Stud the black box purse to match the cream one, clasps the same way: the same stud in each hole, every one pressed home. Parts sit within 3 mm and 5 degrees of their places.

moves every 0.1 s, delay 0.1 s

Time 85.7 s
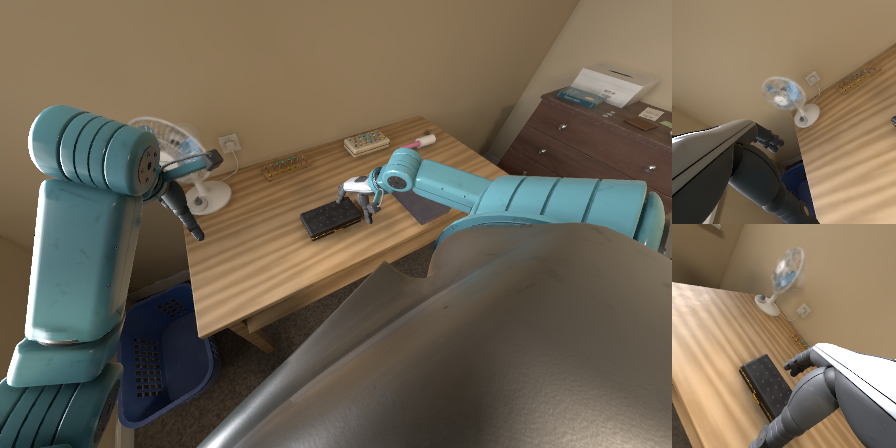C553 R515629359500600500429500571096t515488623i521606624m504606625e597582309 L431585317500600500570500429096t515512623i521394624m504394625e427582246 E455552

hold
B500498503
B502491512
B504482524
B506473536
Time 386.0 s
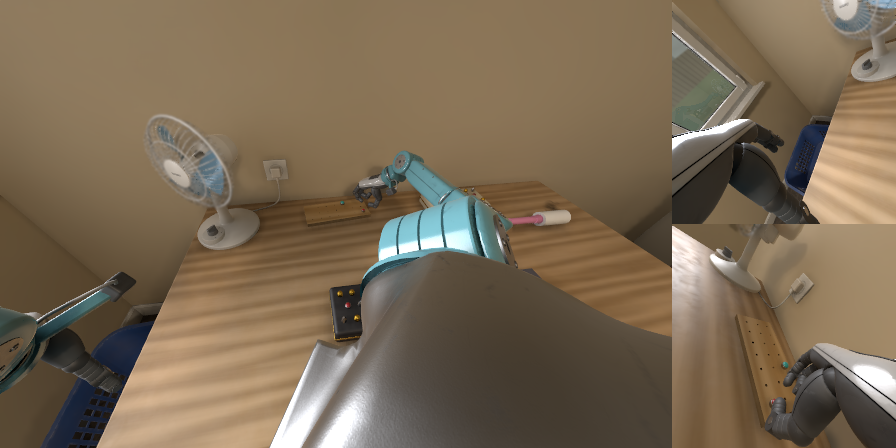C542 R527625415495600503423494563010t517529606i517565608m506543574e569575332 L416583272500600500593500463096t515512623i521394624m504394625e415564200 E432542

R501514510501511500500
R500508506501506500500
hold
hold
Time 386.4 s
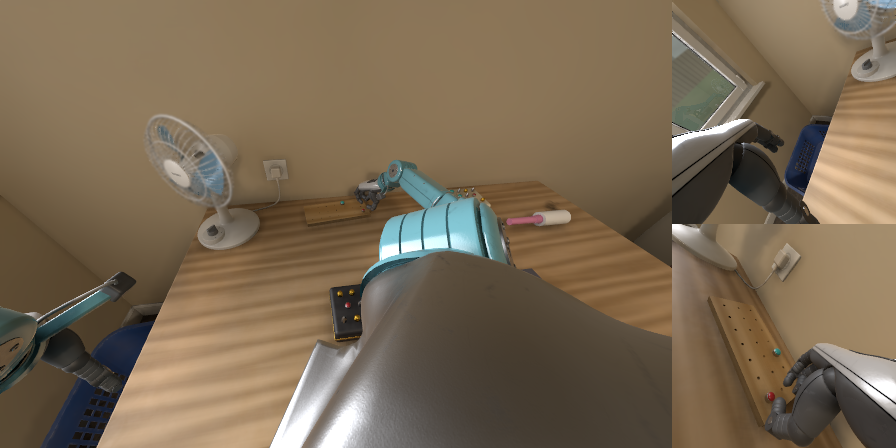C542 R527631419496600504435494575010t517529606i517565608m506543574e567577333 L416583272500600500593500463096t515512623i521394624m504394625e415564200 E432542

hold
hold
R498507499500499500500
R497513499
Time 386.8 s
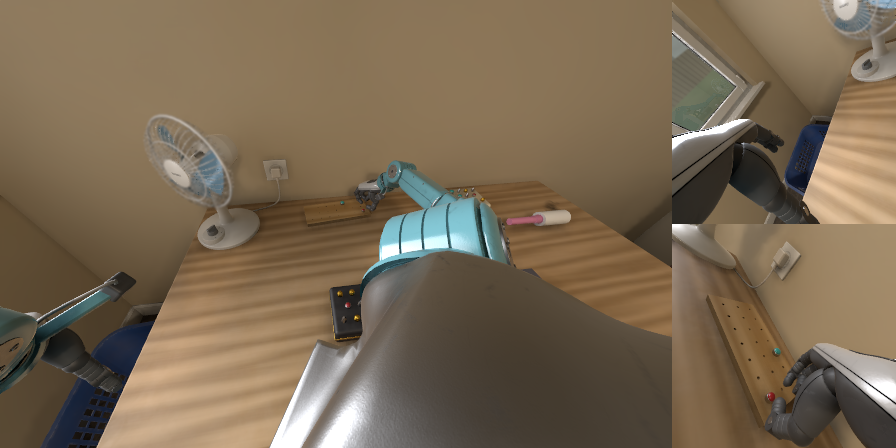C542 R527631420496600505435494576010t517529606i517565608m506543574e567577333 L416583272500600500593500463096t515512623i521394624m504394625e415564200 E432542

R497515499
R499512500
R500509500
R501506499
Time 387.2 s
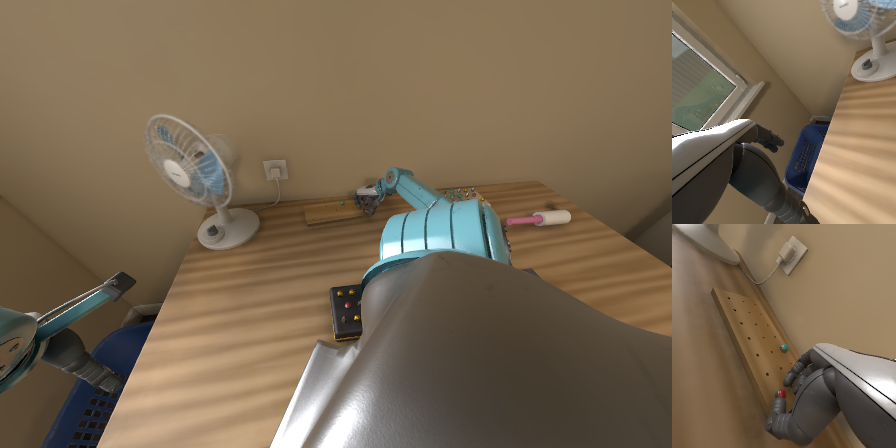C542 R526637419496600505434494575010t517529606i517565608m506543574e565579333 L416583272500600500593500463096t515512623i521394624m504394625e415564200 E432542

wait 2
R500502500
hold
Rt500499501
Rt500504501i500495500
hold
Ri501495500
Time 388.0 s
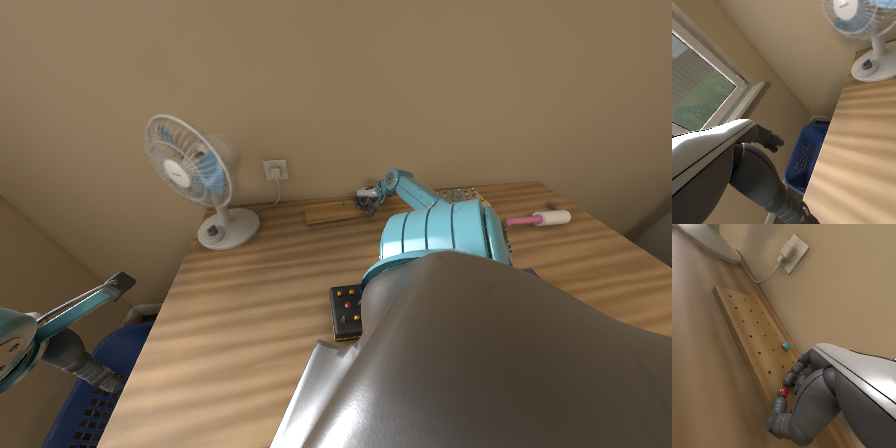C542 R526637419496600505434494575009t517530606i518564608m506543574e564579333 L416583272500600500593500463096t515512623i521394624m504394625e415564200 E432542

Ri501495500
Rt501502500i501495500
Rt501498500i500499499
Rt501501499i500498498m500500499
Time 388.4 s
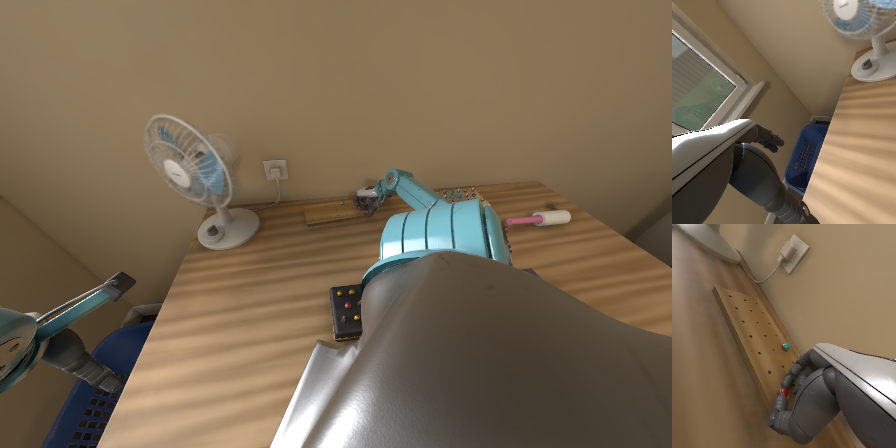C542 R526637419496600505434494575003t517533606i519559608m506543574e564579333 L416583272500600500593500463096t515512623i521394624m504394625e415564200 E432542

Rt501503498i501497497m500500497
R501499500
R501494501t500504499i500495498m500500497
R501487501i500494498m500500497
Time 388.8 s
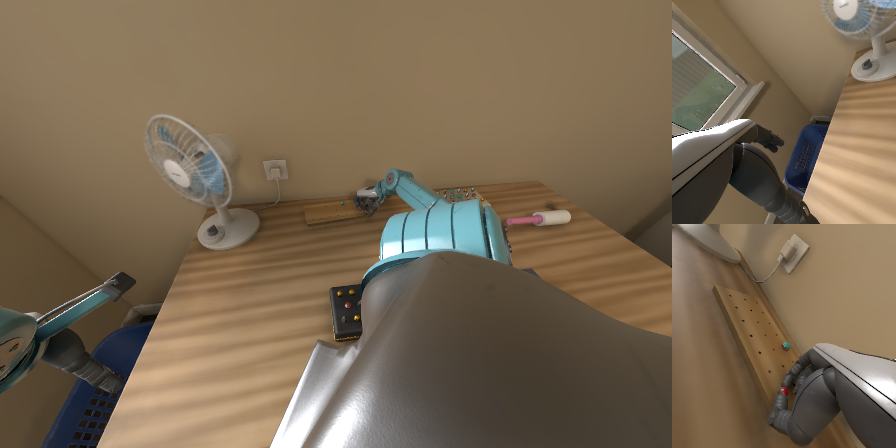C542 R526637419496600505434494575002t518534605i519559607m506544572e564579333 L416583272500600500593500463096t515512623i521394624m504394625e415564200 E432542

R501481500t500504499m500500497
R500477498500497500500m500500497
R499472497500493500500
R499468492500488500500m500500497
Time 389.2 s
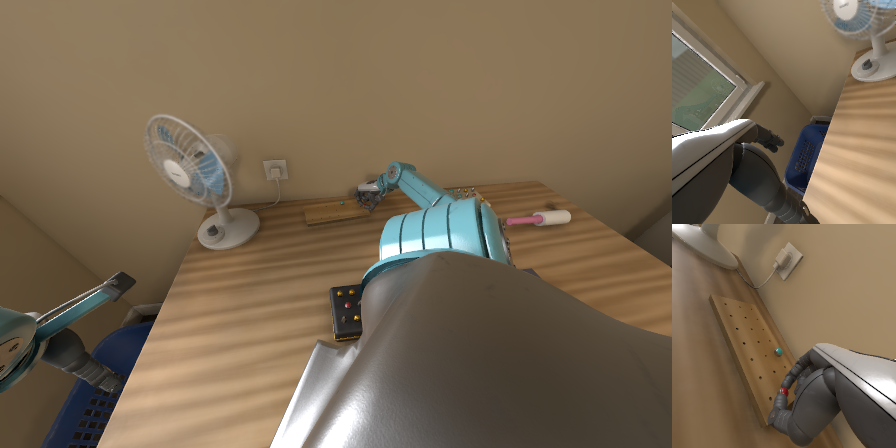C542 R526630419496600505433494574002t518534606i518558608m506544568e567577333 L416583272500600500593500463096t515512623i521394624m504394625e415564200 E432542

R499467484500484500500
R497472474500482500500m500500497
R495481466499481500500
R495490461499481500500e515500485
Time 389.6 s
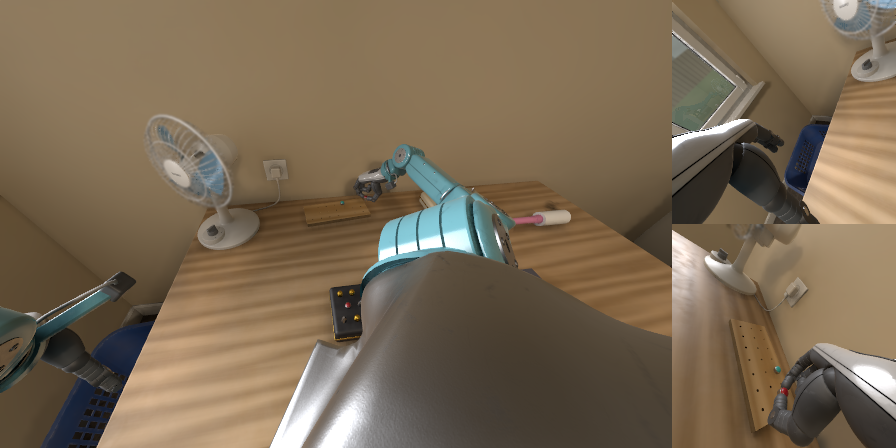C542 R526617413495600504419493559002t518534606i518558608m506544565e571574331 L416583272500600500593500463096t515512623i521394624m504394625e415564200 E432542

R496495457499481500500m500501499
R496500455499481500500
R495503454499481500500
R494504455499481500500
